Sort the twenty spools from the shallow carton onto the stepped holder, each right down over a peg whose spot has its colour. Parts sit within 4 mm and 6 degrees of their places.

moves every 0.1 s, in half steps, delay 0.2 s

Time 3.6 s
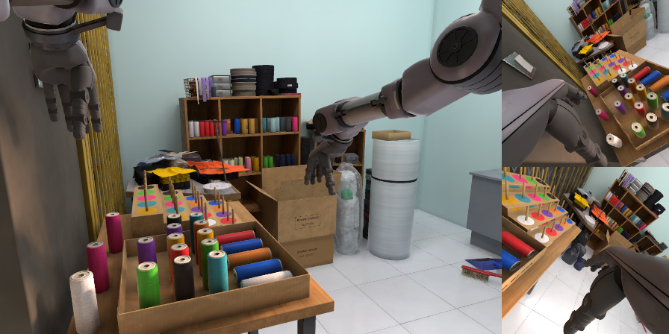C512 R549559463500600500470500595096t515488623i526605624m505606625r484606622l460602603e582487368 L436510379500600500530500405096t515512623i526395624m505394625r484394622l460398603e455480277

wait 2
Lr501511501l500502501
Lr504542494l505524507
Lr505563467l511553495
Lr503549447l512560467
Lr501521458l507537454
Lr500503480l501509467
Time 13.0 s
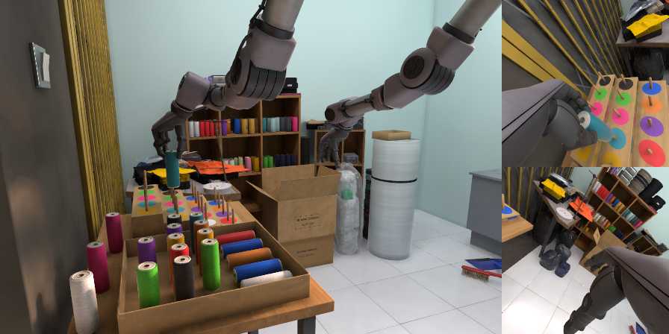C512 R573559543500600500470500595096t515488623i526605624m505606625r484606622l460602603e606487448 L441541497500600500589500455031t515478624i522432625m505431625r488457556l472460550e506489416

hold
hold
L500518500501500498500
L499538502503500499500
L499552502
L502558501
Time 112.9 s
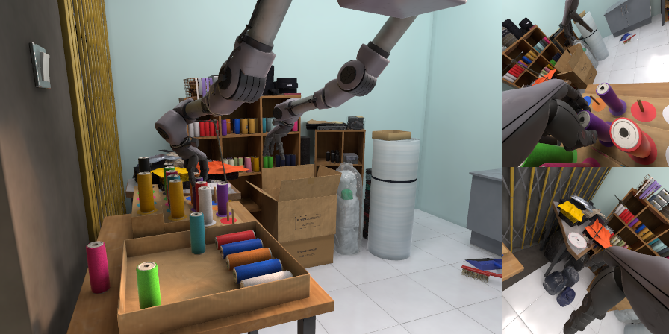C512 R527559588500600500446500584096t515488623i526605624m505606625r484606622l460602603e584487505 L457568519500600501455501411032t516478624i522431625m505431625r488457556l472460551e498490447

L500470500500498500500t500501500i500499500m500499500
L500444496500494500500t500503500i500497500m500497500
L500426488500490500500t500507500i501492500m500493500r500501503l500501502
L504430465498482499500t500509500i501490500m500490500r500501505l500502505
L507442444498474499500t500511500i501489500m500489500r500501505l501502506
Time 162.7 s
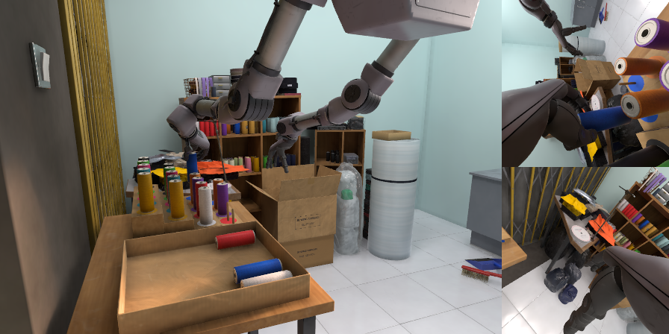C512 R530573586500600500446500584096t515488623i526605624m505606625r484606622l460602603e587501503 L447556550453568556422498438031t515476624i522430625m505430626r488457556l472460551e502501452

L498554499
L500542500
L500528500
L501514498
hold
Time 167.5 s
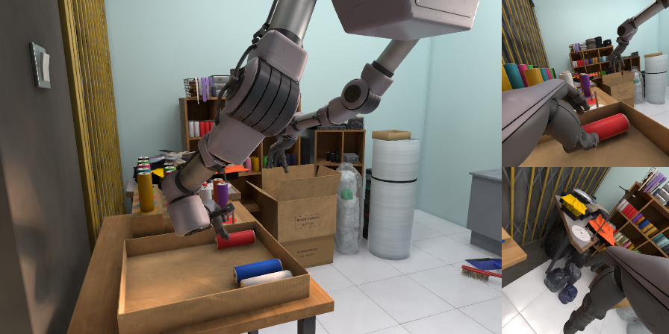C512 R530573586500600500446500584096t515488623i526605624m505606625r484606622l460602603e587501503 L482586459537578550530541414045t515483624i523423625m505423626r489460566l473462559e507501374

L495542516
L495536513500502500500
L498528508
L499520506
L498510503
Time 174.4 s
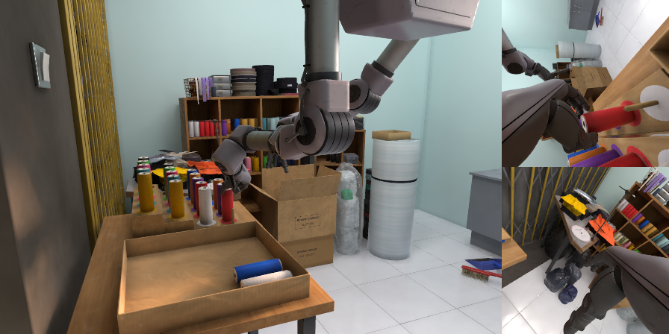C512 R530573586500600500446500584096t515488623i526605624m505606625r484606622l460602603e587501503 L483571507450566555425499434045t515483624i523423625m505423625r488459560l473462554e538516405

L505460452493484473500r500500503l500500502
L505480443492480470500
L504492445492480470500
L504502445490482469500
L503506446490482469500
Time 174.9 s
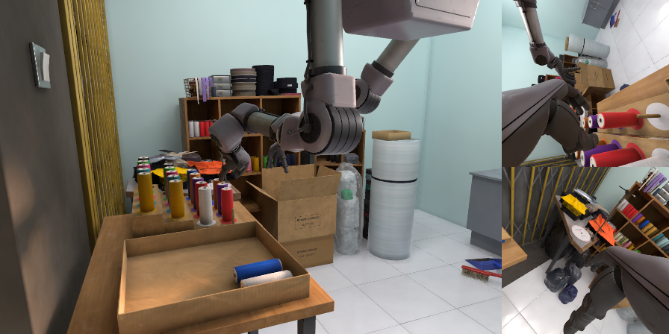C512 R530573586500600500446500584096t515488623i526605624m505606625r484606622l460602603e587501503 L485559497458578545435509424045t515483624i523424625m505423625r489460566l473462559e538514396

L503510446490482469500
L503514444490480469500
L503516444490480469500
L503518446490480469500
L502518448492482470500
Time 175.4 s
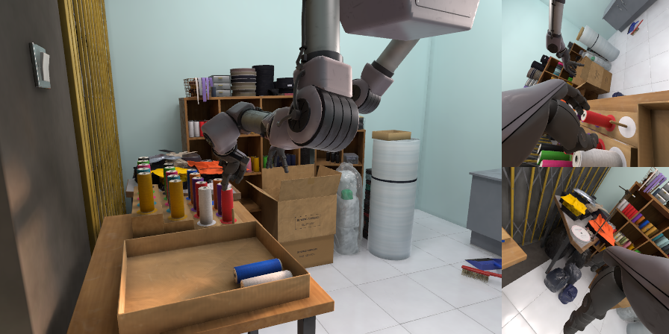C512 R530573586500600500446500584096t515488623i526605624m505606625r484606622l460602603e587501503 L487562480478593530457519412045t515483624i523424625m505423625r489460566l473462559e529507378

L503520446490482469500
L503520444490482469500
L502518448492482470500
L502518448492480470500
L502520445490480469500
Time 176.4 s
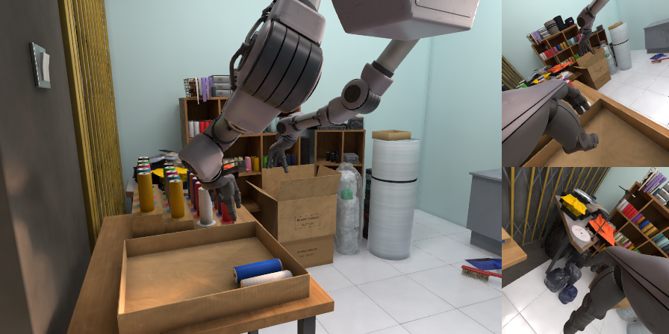C512 R530573586500600500446500584096t515488623i526605624m505606625r484606622l460602603e587501503 L491573450528595515502515401045t515483624i523424625m505423625r489460566l473462559e509488357

L502520445490480469500
L503522444490482469500
L504524442490482469500
L506530434491482472500
L506536430492484474500
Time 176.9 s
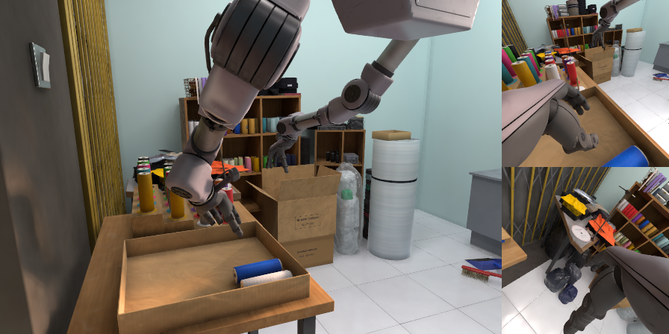C512 R530573586500600500446500584096t515488623i526605624m505606625r484606622l460602603e587501503 L492578436550586514521504402045t515483624i523424625m505423625r489460566l473462559e504483355

L504534449496490484500
L503530474498496492500
L503520490
hold
L498500499
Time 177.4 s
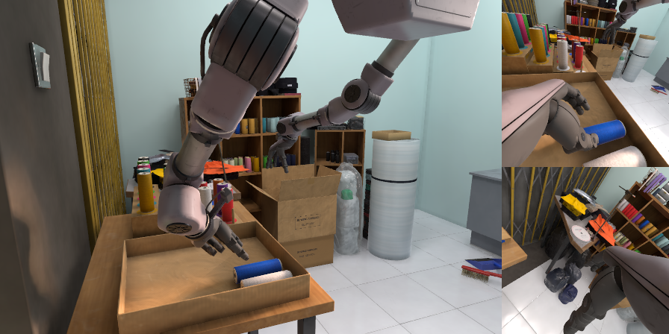C512 R530573586500600500446500584096t515488623i526605624m505606625r484606622l460602603e587501503 L494586422563575517533494406045t515483624i523424625m505423625r489460566l473462559e504484356

hold
L500504500
L498520499
L499538497500502500500
L501542498
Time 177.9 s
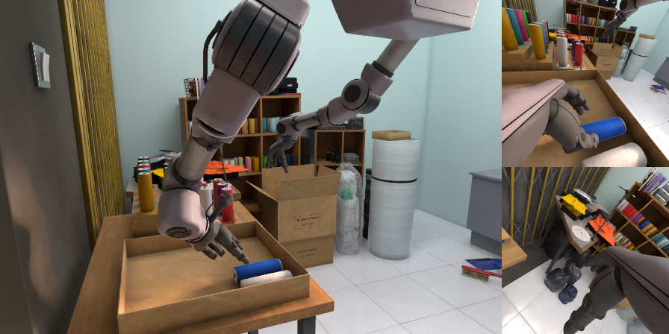C512 R530573586500600500446500584096t515488623i526605624m505606625r484606622l460602603e587501503 L494587421564575516532493406045t515483624i523424625m505423625r489460566l473462559e504485357

L501540498
L499530497
L499520497
L501512498
hold
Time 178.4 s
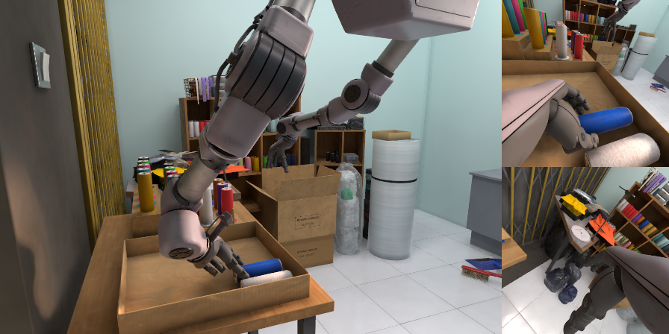C512 R530573586500600500446500584096t515488623i526605624m505606625r484606622l460602603e587501503 L494597420564575516532493405045t515483624i523424625m505423625r489460566l473462559e507494364

hold
hold
Lt500497501i500503500m500504500
Lt500493501i499507500m500505500
Lt500490500i500505500m500505500
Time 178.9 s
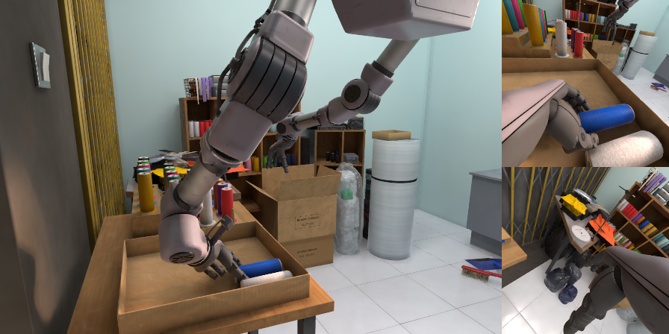C512 R530573586500600500446500584096t515488623i526605624m505606625r484606622l460602603e587501503 L495599420564575516532493405044t515483624i523424625m505424625r489460566l473462559e508495366

Lt500495500i500505500m500505500
Lt500501500i500500499m500505500
Lt501492498i500504499m500503499
Lt502477494i499510498m500508497r500500497l500500498
Lt504465488i499516496m500513494
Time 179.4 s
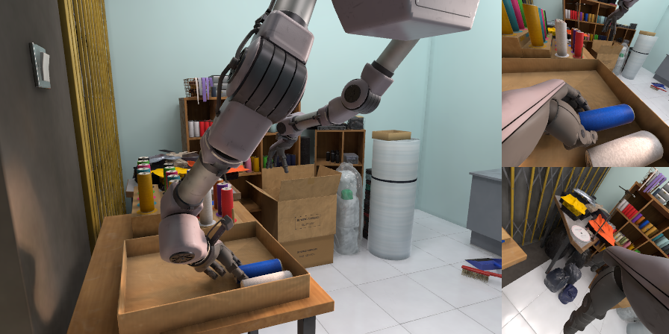C512 R530573586500600500446500584096t515488623i526605624m505606625r484606622l460602603e587501503 L495599420564575516532493405034t514479625i523429625m505430626r489460566l473462559e508495366

L499498502t504465487i499518495m500516493r500500497l500500497
Li498519495m500517493r500500497
L498490499l500500498
L498476499t504468488i499518495m500516494r500500497l500500498
L499456506499502502500t504470489i499517495m500515494r500499497l500500498
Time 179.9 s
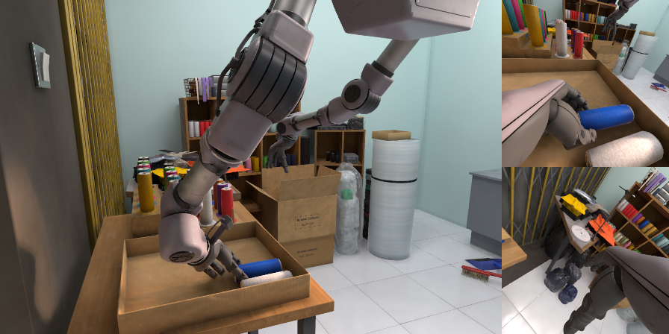C512 R530573586500600500446500584096t515488623i526605624m505606625r484606622l460602603e587501503 L494598420564575516532493405031t514475624i523429625m505430625r489460562l473462556e508495365

L501438522501502503500t504472491i499516496m500514495l500499498
L506432545503504506500t504474491i499515496m500513495r500499498l500499498
L509432572506508513500t504474492i499514497m500512496r500499498l500499498
L511442589508514518500t503475493
L510456594509518524500t503476493r500499499l500499499
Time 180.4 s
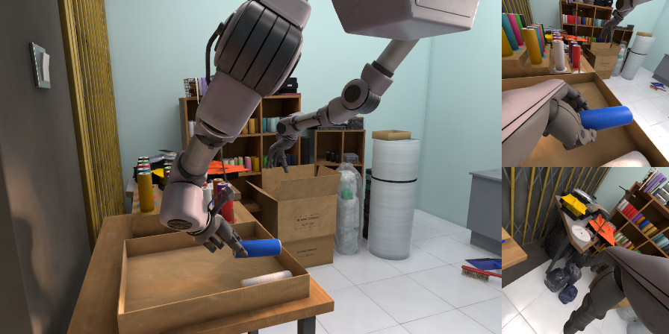C512 R530573586500600500446500584096t515488623i526605624m505606625r484606622l460602603e587501503 L495584427561578514529495404031t514476624i523429625m505430625r488459558l473461553e505486357

L510460598512518528500i499513497m500511496r500499499
L508464597511518529500t503476493l500499499
L506466594511520529500
L503466590511520529500
L501466591511520529500
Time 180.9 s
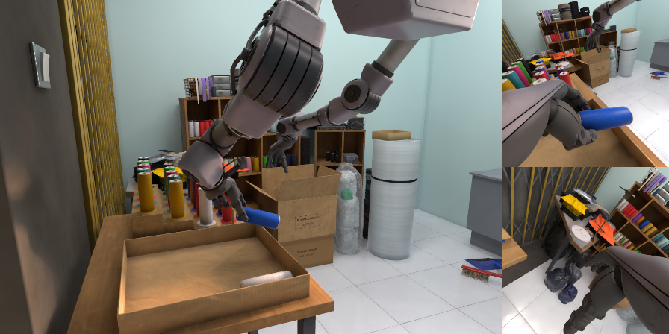C512 R530573586500600500446500584096t515488623i526605624m505606625r484606622l460602603e587501503 L496572453542590513512509401031t514476624i523429625m505430625r488457556l472460551e512492360

L500466592511520529500
L498466591511518529500
L494466589511518529500
L492466590509520528500
L489466591509520528500
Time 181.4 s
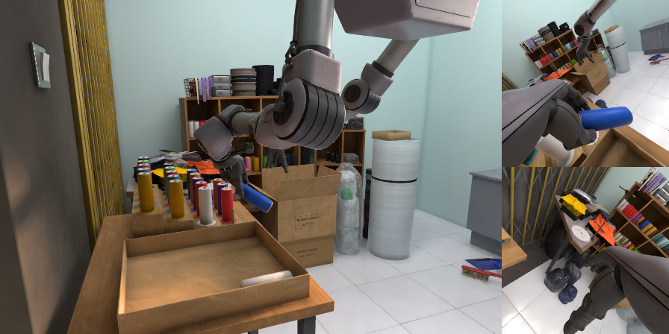C512 R530573586500600500446500584096t515488623i526605624m505606625r484606622l460602603e587501503 L495562481516597517487519403031t514476624i523429625m505430625r488457556l472460551e527510384

L486466591511520529500
L483466589511520529500
L479466587511520529500
L477466588511520529500
L476468585511520529500
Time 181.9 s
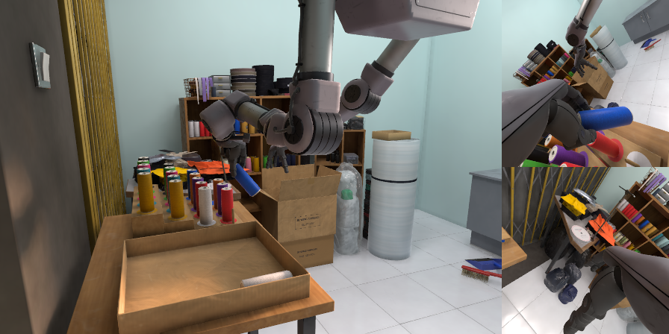C512 R530573586500600500446500584096t515488623i526605624m505606625r484606622l460602603e587501503 L489553506493596525463521410031t514476624i523429625m505430625r488457556l472460551e532516411

L474468584509520528500
L471466585511520529500
L468468583511518529500
L466470579511518529500
L463470583511520529500
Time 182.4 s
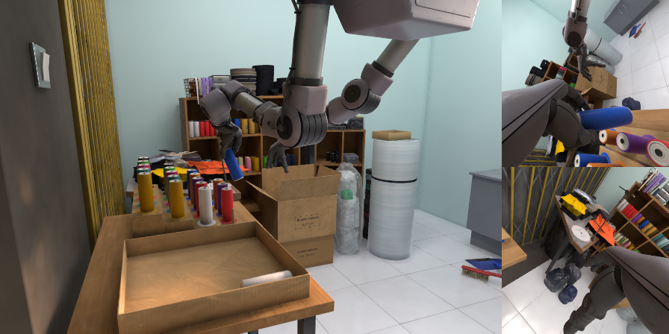C512 R530573587500600500446500584096t515488623i526605624m505606625r484606622l460602603e587501503 L480544530473589537441515420031t514476624i523429625m505430625r488457556l472460551e529514434

L463476583511520529500
L461484584511518529500
L464502574508516526500
L472522556507512520500
L483548534505510515500
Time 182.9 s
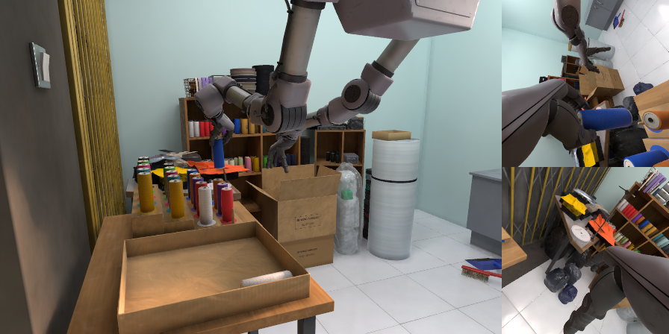C512 R530573586500600500446500584096t515488623i526605624m505606625r484606622l460602603e587501503 L470539551459576550426505432031t514476624i523429625m505431625r488457556l472460551e522509449

L494574515505508512500t504475492i499514496
L499578502503504506500
L502558497501502503500
L499536497t503474492i499515496m500511496
Lt503473492m500512496
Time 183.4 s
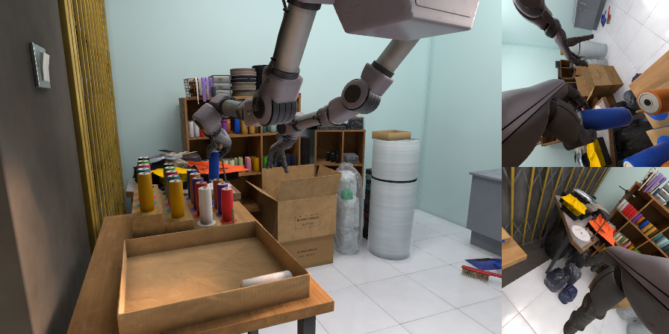C512 R530573586500600500446500584096t515488623i526605624m505606625r484606622l460602603e587501503 L467554558455570556421499438031t515476624i523429625m505431625r488457556l472460551e517505455

L499504497t503473491i499516496
hold
Lt503473492
L499504502497500498500
L497512505492500493500
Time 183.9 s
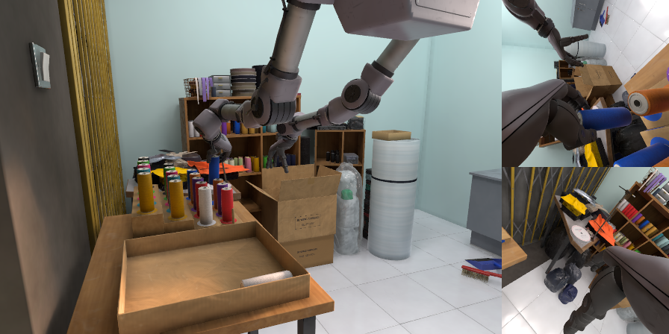C512 R530573586500600500446500584096t515488623i526605624m505606625r484606622l460602603e587501503 L467557557455570556421498439031t515476624i523429625m505431625r488457556l472460551e516505455

L495532504492500491500t502474492i499515496m500511496
L496558502
L500570500
L503564499t503475492i499514496
L500546500
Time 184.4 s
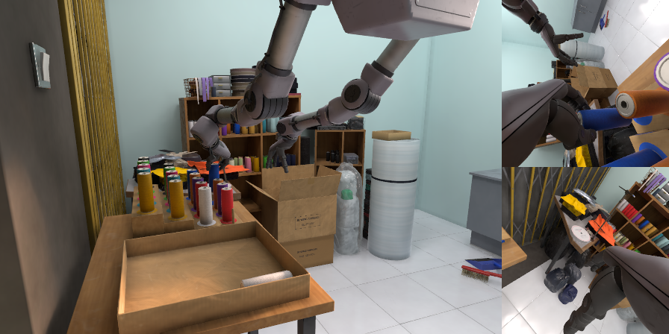C512 R530573586500600500446500584096t515488623i526605624m505606625r484606622l460602603e587501503 L466567558459574553421499439031t514476624i523429625m505431625r488457556l472460551e512501460

L498530499t503475493
L498516499t503475492
Lt503474492
hold
hold
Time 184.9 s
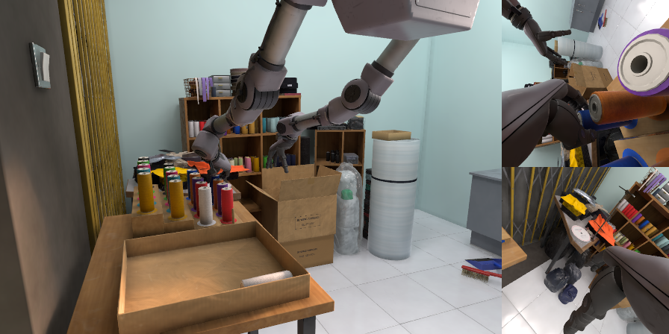C512 R530573586500600500446500584096t515488623i526605624m505606625r484606622l460602603e587501503 L466576558458574553421499439031t514476624i523429625m505431625r488457556l472460551e507496465

Lt502486497i499508498m500506498
Lt501500500i500501500m500501500
Lt500501500i500499500m500499500
L502500501
L502498501t500499500i500499500m500499500
L500494500t500500499i500499500m500499500
L500482500t500504500i500495500m500495500
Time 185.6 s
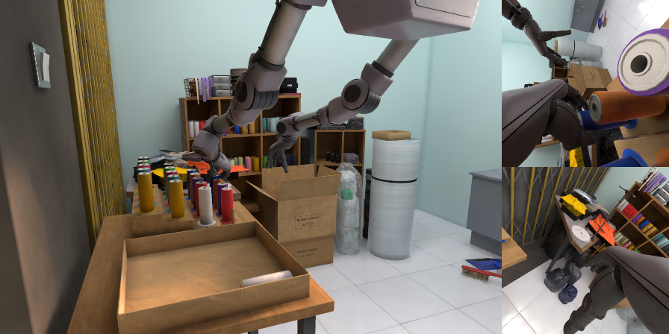C512 R530573586500600500446500584096t515488623i526605624m505606625r484606622l460602603e587501503 L466576558459574553421499439035t514479625i523428625m505429625r488457556l472460551e507496465

L500466500t500506500i501495500m500494500r500502505l500501504
L501444498498498499500t501504500m500496500r500501505l501503505
L503428495498496496500i500499500r500501505l501502506
L512438475497494494500i500501500r500501505l500501505
L524460451496490491500r500501505
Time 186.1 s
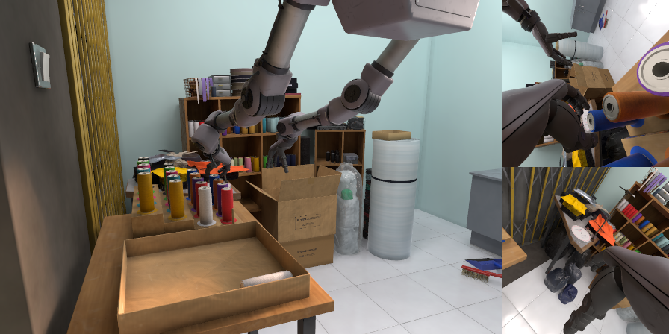C512 R530573586500600500446500584096t515488623i526605624m505606625r484606622l460602603e587501503 L467566558459575552422499438046t515483624i523422625m505423625r488459560l473462555e513502459

L538482427493484484500l500500502
L543498414489480480500
L542508408488476477500
L540512407486474476500
L541512406486474473500
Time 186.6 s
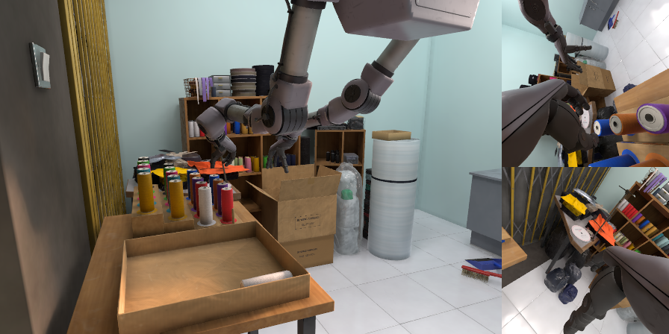C512 R530573586500600500446500584096t515488623i526605624m505606625r484606622l460602603e587501503 L474559543462582542429504429045t515483624i523423625m505423625r489460566l473463559e524511445

L540512407487476474500
L535514407487476474500
L532514405486474473500
L530512404486474473500
L527512405486476476500
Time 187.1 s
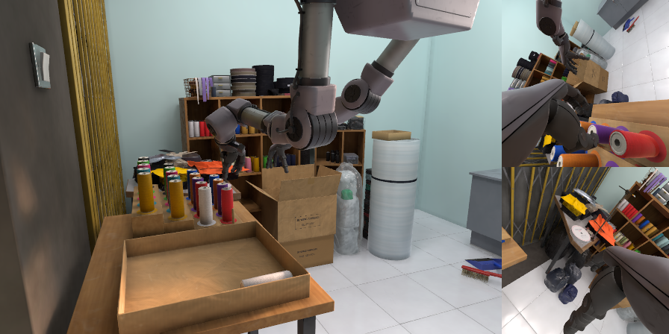C512 R530573586500600500446500584096t515488623i526605624m505606625r484606622l460602603e587501503 L486562517475594524450509414045t515483624i523423625m505423625r489460566l473463559e535516425

L524514403486476476500
L521514404487476474500
L518512404487474474500
L516512401487474474500
L513514399487476474500
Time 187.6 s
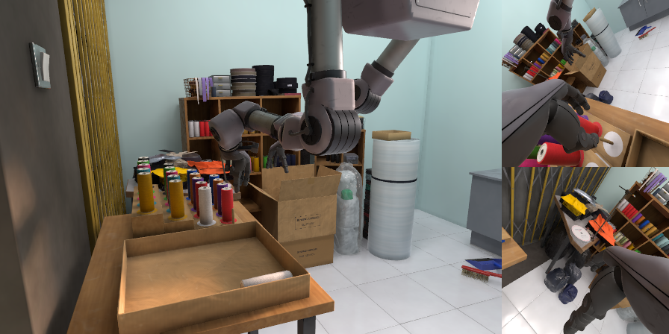C512 R530573586500600500446500584096t515488623i526605624m505606625r484606622l460602603e587501503 L494566489495600509474507404045t515483624i523423625m505423625r489460566l473463559e539515401

L508514398486476473500
L505514399486474473500
L504514398487474474500
L500514396486476476500
L497514397486476476500
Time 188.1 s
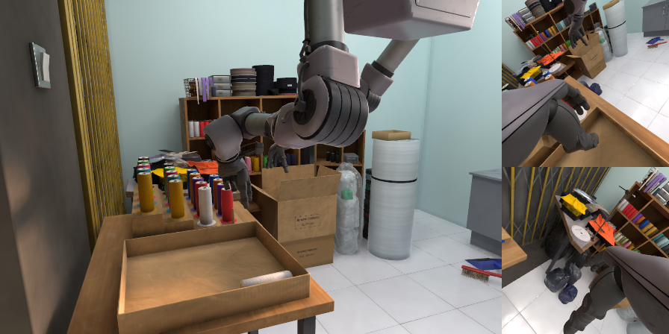C512 R530573587500600500446500584096t515488623i526605624m505606625r484606622l460602603e587501503 L498569461519598498500498400045t515483624i523423625m505423625r489460566l473463559e531505373

L496514399487474474500
L495516398487474474500
L492520394488476477500
L494526395489478480500
L495538405491484483500
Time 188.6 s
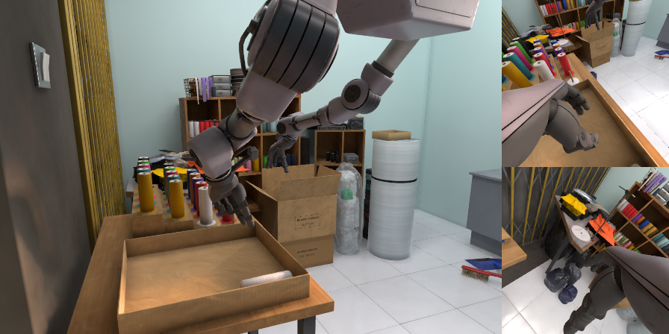C512 R530573586500600500446500584096t515488623i526605624m505606625r484606622l460602603e587501503 L499573433543590494521483404045t515483624i523423625m505423625r489460566l473463559e513483351

L494550418494490487500
L497548450497494494500
L499540478
L501522494
L500506500
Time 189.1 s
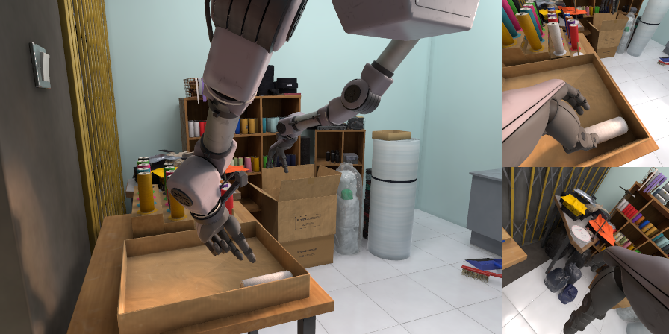C512 R530573586500600500446500584096t515488623i526605624m505606625r484606622l460602603e587501503 L498583410556583495531473409045t515483624i523423625m505423625r489460566l473463559e506474347

hold
hold
hold
hold
L502520497498502499500
L504538493
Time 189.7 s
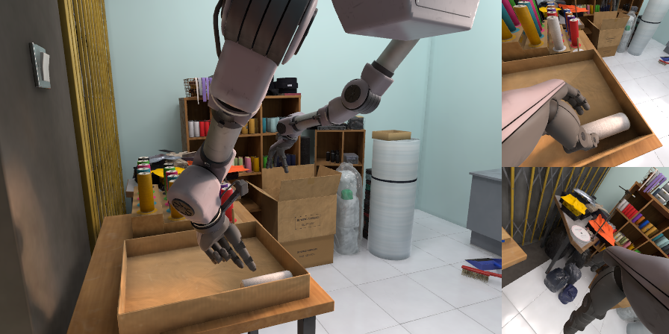C512 R530573586500600500446500584096t515488623i526605624m505606625r484606622l460602603e587501503 L498586409556583495531473409045t515483624i523423625m505423625r489460566l473463559e508477348

L506542494500502500500
L504538493
L501530494
L500520496
L500510496
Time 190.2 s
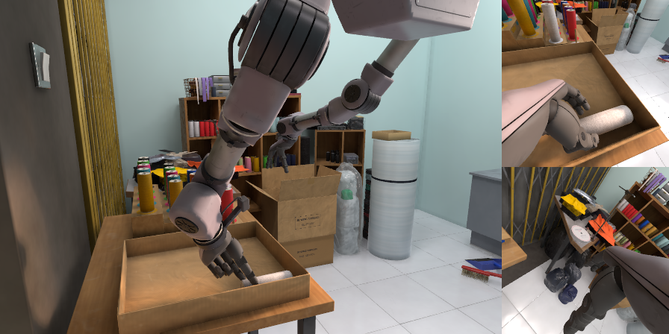C512 R530573586500600500446500584096t515488623i526605624m505606625r484606622l460602603e587501503 L499594407556582493530472409045t515483624i523423625m505423625r489460566l473463559e513485353

hold
hold
hold
Lt500499500i500501500m500502500
Lt500495500i500505500m500505500
Lt500492500i499508500
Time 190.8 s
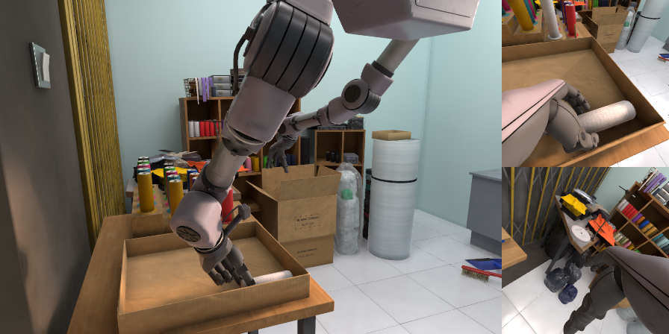C512 R530573586500600500446500584096t515488623i526605624m505606625r484606622l460602603e587501503 L499597407556583493530472409045t515483624i523423625m505424625r489460566l473463559e514487354

Lt500496500i500504500m500505500
Lt500497500i500505500m500505500
Lt500495499i500503499m500503499
Lt501481495i499509498m500508497r500500498l500500498
Lt503468489i499514496m500513494r500500497
Lt504466488i499516496m500515494l500500497
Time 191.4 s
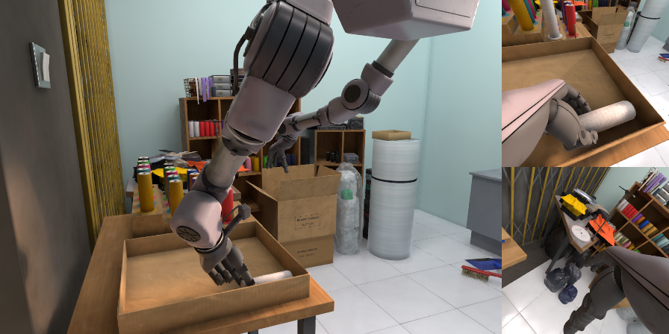C512 R530573586500600500446500584096t515488623i526605624m505606625r484606622l460602603e587501503 L499597407556583493530472409033t515478624i522431625m505429625r489460566l473463559e514487354

Lt504466488i499517495m500517494r500500497
L499496502i499518495r500500497l500500498
L499484502t504467488i499517495l500500498
L499466502502502501500t504469489i499516495m500516494r500499497l500500498
L498440511503504506500t503471490i499515496m500515495l500499498
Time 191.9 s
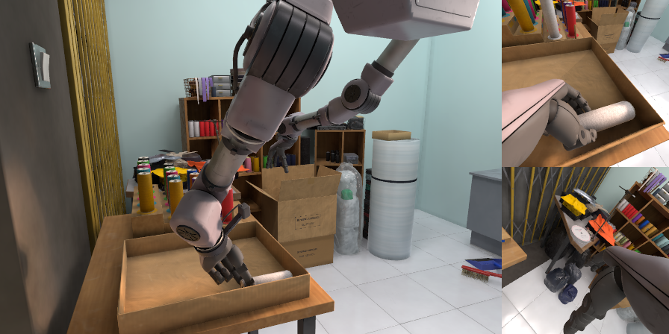C512 R530573586500600500446500584096t515488623i526605624m505606625r484606622l460602603e587501503 L499596407556583493530472409031t515476624i522431625m505430625r489460561l473463555e514486354

L498422524504508514500t503473491i499514496m500514495r500499497l500499498
L500428539507514520500l500499498
L502446548511520525500t503474492i499513496m500513495r500499498
L501460549513520529500t503475493i499513497l500499499
L499466550512520530500m500513496r500499499l500499499
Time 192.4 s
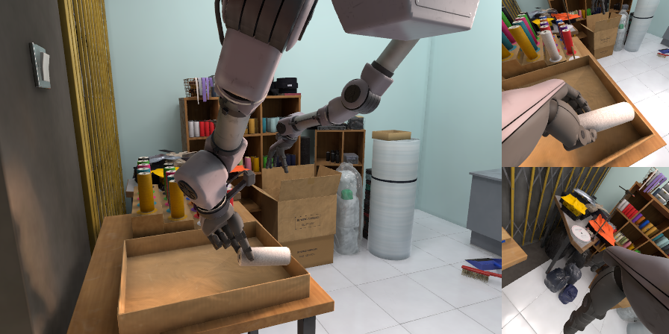C512 R530573586500600500446500584096t515488623i526605624m505606625r484606622l460602603e587501503 L498580413545589492525479405031t515476624i522431625m505430625r488458557l473461552e509474346

L498470552511520529500
L499476550511520529500i499512497m500512496l500499499
L499478550512520530500t503476493i499511497
L499480553512520530500t503477493m500511496
L499482553511520529500
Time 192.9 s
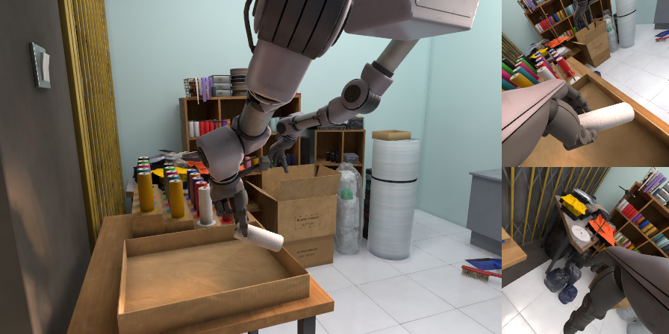C512 R530573586500600500446500584096t515488623i526605624m505606625r484606622l460602603e587501503 L497572427516599496509495401031t515476624i522431625m505430625r488457556l472460551e517476345

L499482553512520528500
L497482554511520529500
L498486552511520529500
L499486553511520529500
L498484552511520529500
